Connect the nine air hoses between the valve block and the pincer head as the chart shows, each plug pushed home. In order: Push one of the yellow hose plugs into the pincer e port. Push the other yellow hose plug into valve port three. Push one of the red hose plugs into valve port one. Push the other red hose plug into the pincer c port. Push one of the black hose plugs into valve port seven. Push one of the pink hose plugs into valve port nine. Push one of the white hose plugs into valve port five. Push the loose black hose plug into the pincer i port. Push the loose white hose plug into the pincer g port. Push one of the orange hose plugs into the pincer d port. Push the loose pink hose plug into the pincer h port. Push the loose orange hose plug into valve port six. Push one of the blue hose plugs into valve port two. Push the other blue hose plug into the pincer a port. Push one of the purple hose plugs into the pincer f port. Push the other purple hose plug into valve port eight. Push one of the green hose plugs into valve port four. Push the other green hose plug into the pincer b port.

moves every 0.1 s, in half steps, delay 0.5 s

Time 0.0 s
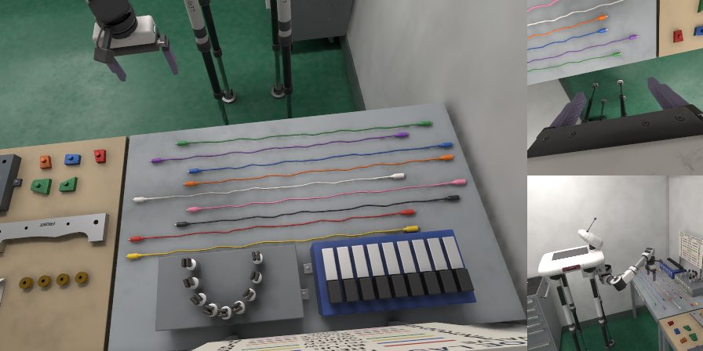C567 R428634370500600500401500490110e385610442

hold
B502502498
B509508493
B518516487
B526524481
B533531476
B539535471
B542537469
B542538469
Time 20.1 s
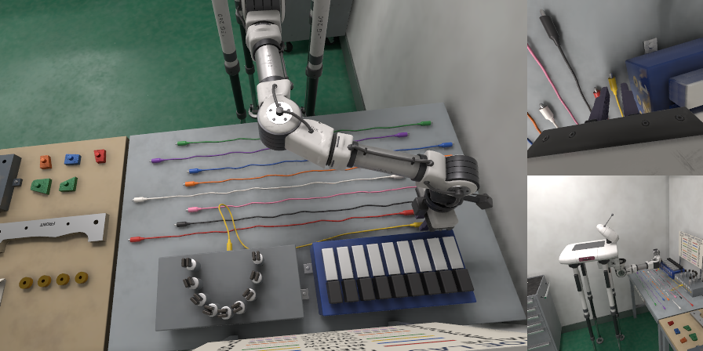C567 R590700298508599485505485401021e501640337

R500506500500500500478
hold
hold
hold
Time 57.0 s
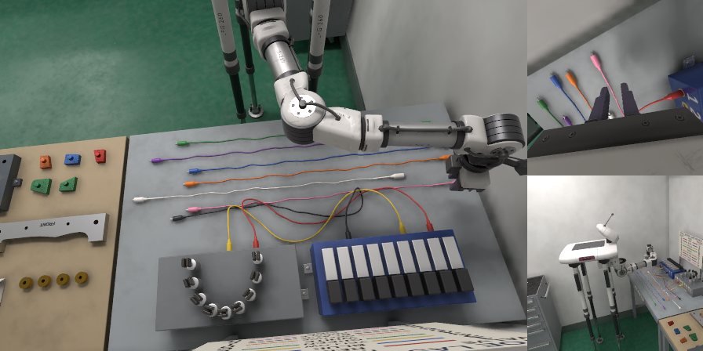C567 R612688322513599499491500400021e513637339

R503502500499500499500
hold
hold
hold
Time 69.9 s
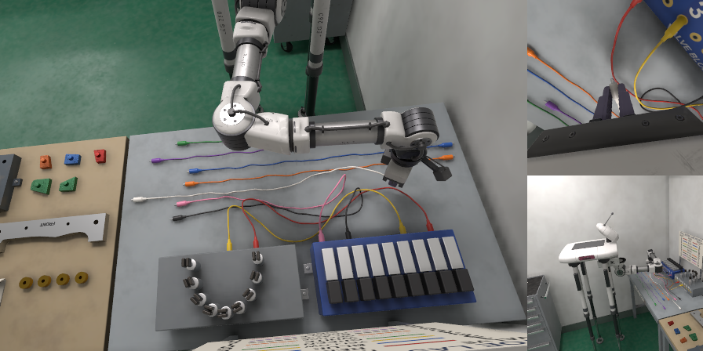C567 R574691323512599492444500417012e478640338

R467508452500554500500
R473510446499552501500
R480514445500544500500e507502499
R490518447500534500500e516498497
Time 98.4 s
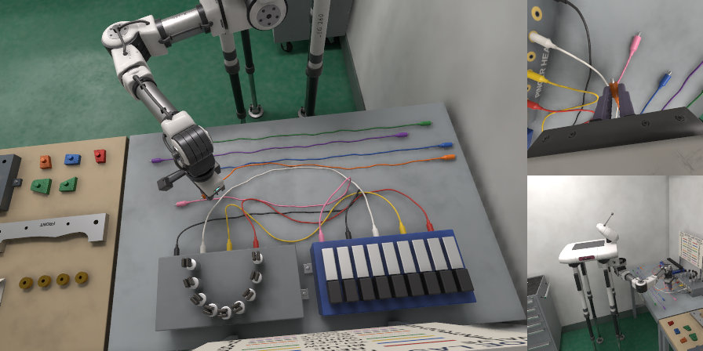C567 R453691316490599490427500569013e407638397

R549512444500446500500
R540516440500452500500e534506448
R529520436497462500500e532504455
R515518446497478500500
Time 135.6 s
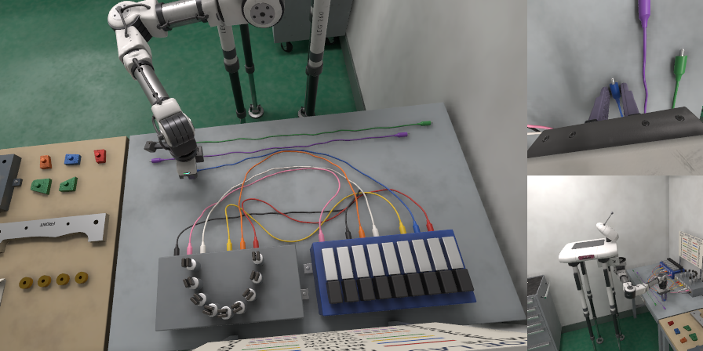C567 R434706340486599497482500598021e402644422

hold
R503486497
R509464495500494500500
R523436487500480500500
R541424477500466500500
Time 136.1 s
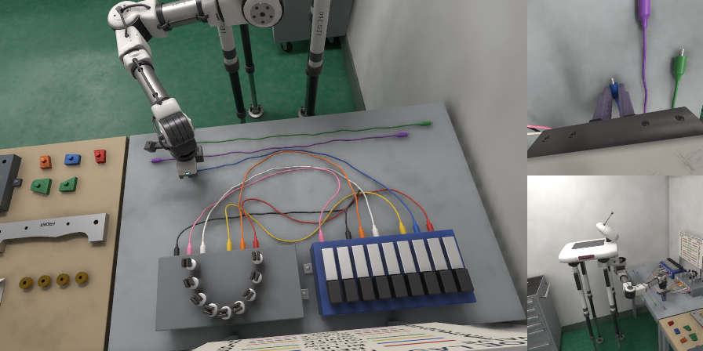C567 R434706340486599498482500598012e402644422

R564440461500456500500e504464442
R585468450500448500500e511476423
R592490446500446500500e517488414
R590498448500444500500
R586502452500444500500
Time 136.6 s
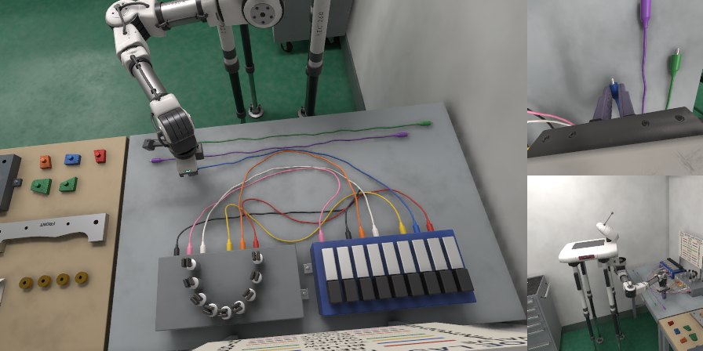C567 R437699338487599497476500597012e402641420

R584502453500446500500
R586502452499446499500e533498424
R587502450499444499500
R586502449500444500500
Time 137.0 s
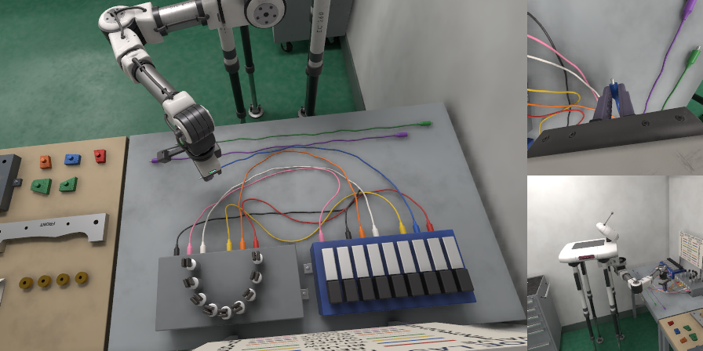C567 R453691329488599492444500583012e405636405

R588504448500446500500
R591504439499446499500e555502423
R588508434499448499500e559500425
R569514430500458500500e557502435
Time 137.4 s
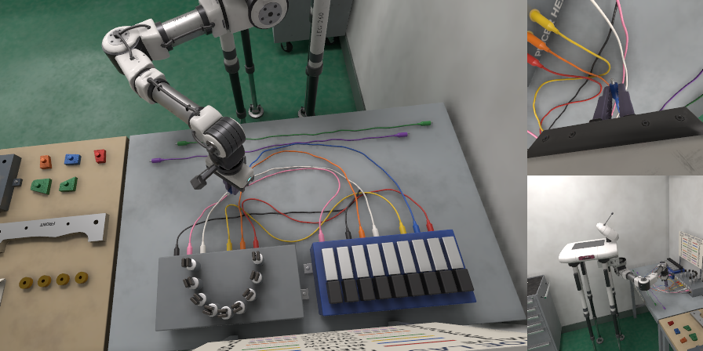C567 R471691319492599489416500554012e411636389

R545522430500468500500e551514449
R523516442e534508466
R509516459497494500500e522508480
R500510476
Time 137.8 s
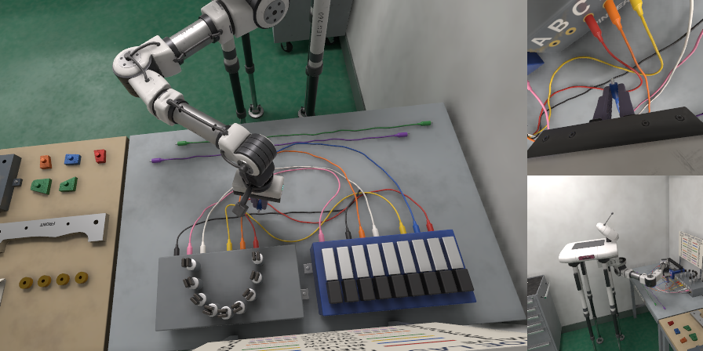C567 R489692307498599487401500516012e421637372

R501504489
hold
hold
hold
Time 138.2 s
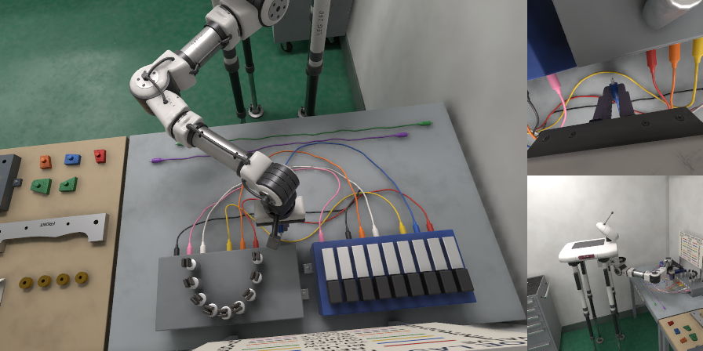C567 R500695293501599487400500492012e432638360

hold
hold
R500500492
R502500485
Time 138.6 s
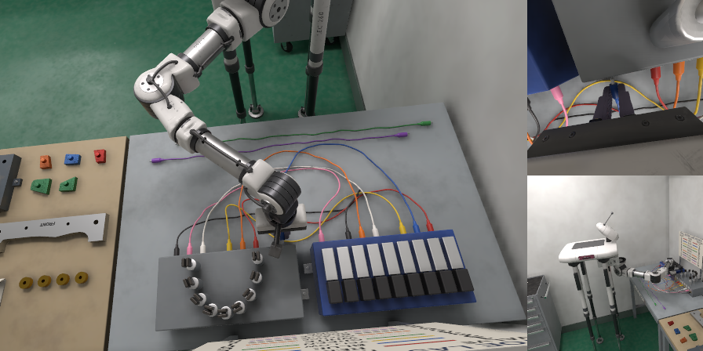C567 R501697290501599486400500491012e433639359

R502500482
R501500483
R502500485
R502500482
R501500480
R501500477
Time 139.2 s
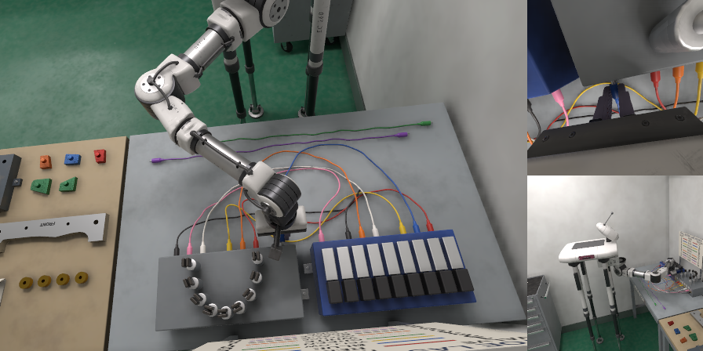C567 R501696288501599486400500491012e434639358

hold
hold
R500500494
R499500501
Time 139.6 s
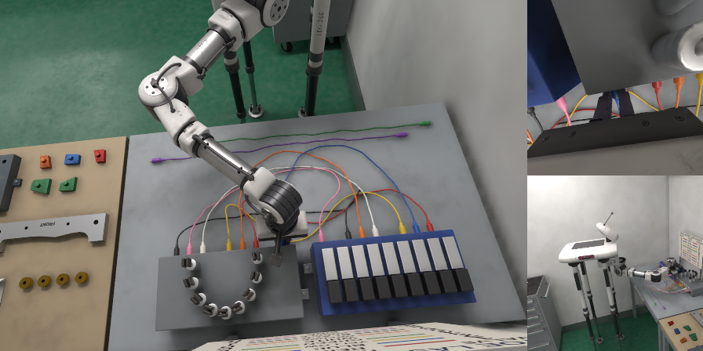C567 R501697286501599487400500491012e436639357

R500500503
hold
hold
R500500503501500499514
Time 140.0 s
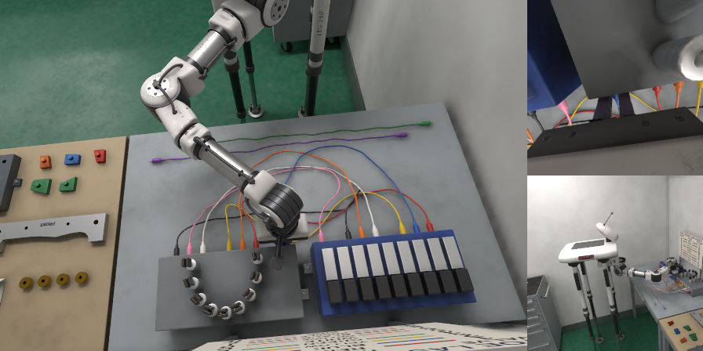C567 R501697285501599488400500491012e437639356

R500500503501500499509
hold
hold
hold
R500500500
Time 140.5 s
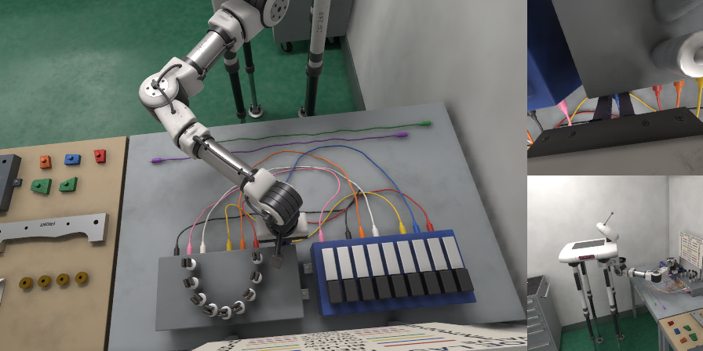C567 R501697285501599486400500491012e436639357

R500490503
R498472513
R484454528499506501500
R464442544500516500500
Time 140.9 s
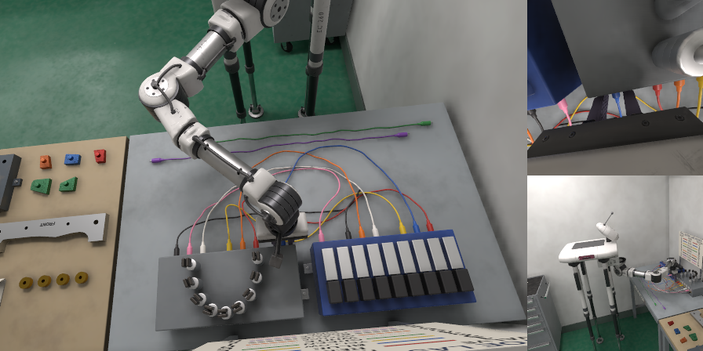C567 R501697285502599486400500491026e436640357

R438450556500526500500e445474550
R413476562500536500500e433486569
R398498566500544500500e429492583
R393506567501550499500
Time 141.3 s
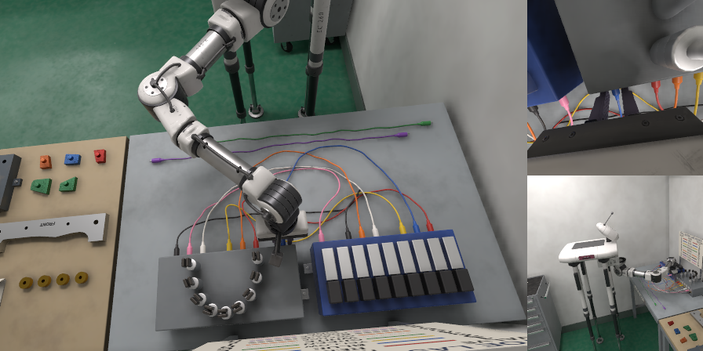C567 R501694286502599486400500491021e435639357

R393504567503554500500
R395502566503556500500
R395504566501556501500e453500594
R393502567500558500500e458496597
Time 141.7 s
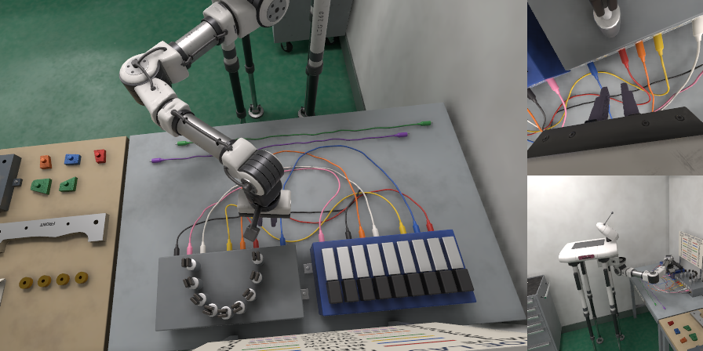C567 R489685297499599485400500509021e424634368

R393500567500558500500e465498599
R393502567501556499500e474502596
R395504566503556500500e478502595
R393504567501556501500e484500595
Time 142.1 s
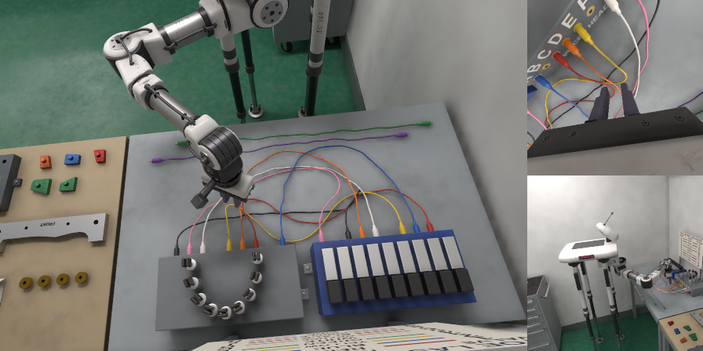C567 R467685311494599487411500546021e411635387

R393504567501552501500
R395506566500548500500
R405514562500544500500
R419526554501536501500e502510568
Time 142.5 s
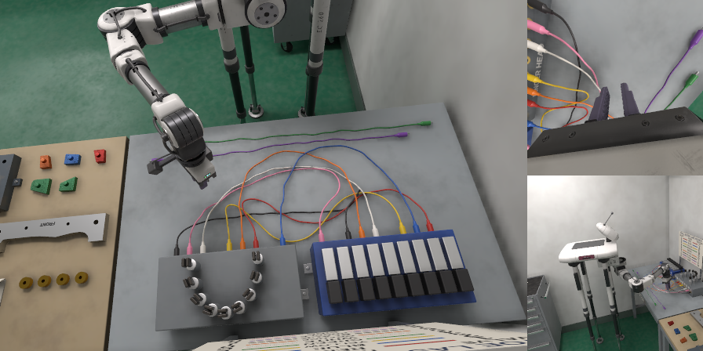C567 R445686325490599491437501578021e404635408

R440532541501524501500e505508547
R458530528500514500500e504510534
R475522517500508500500
R488516508
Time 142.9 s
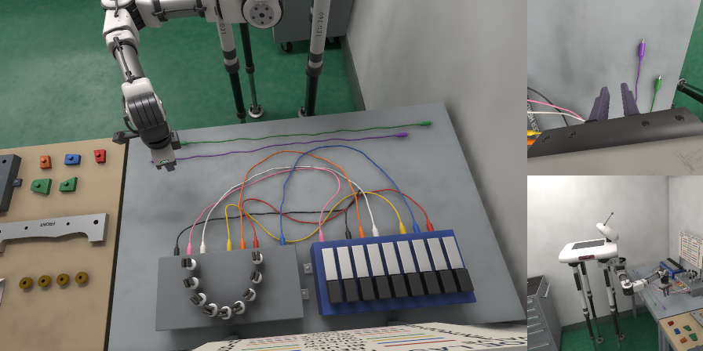C567 R422687339487599496471500596021e402636428

R496504501
hold
hold
hold
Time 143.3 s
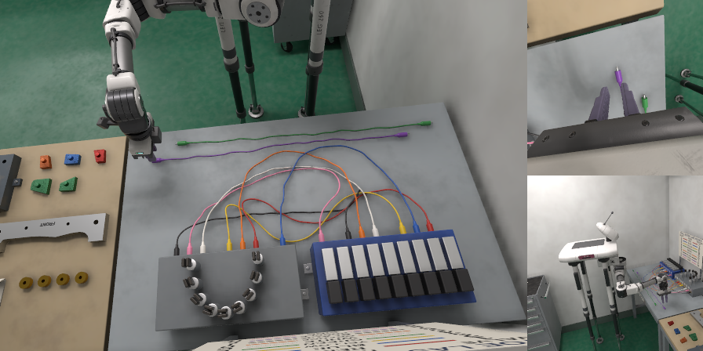C567 R409692349486599498490500600021e403639439

R500512500
R500526500
R500538500
R500542500
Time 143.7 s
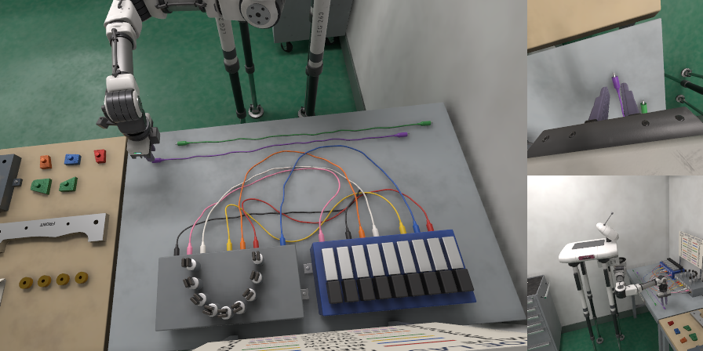C567 R407695350486599499492500600021e403640440

R501540501
R500532500
R500520500
R500510500
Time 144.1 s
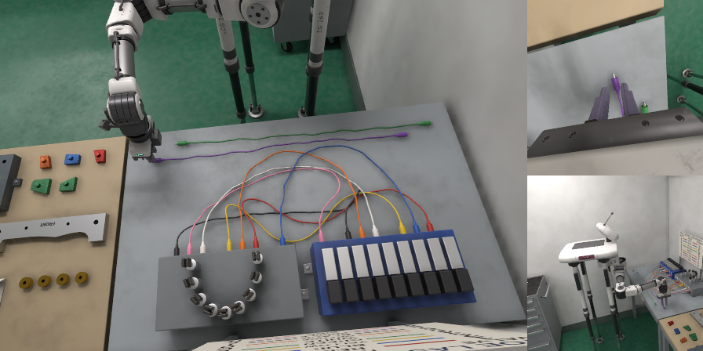C567 R407698350486599499492500600021e403641440

hold
hold
R501504501500502500478
hold
